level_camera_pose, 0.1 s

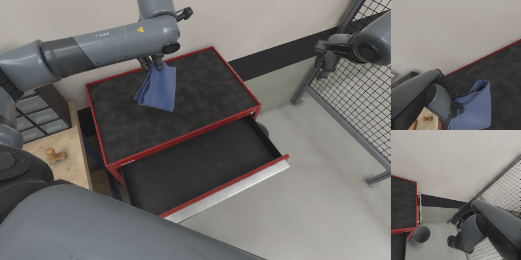R 343 382 438, 4 99 12, 30 -13 95, 26, tips 17 25 123, 25 68 124, 6 68 125, -14 68 121. L -129 435 525, 7 99 -10, 68 -12 -72, 3, tips 17 -28 124, 24 -48 124, 6 -48 124, -13 -48 121. Camera 1663, 0 84 54, 100 0 0
R586596359504599512530487595026t500500500i500500500m500500500r500500500 L468609381507599490568488428003t500500500i500500500m500500500r500500500

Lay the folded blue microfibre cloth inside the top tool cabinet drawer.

R586595360504599512530487595026t500499500r500499500 L473610377506599487556486418000t502476492i499511495m500506497
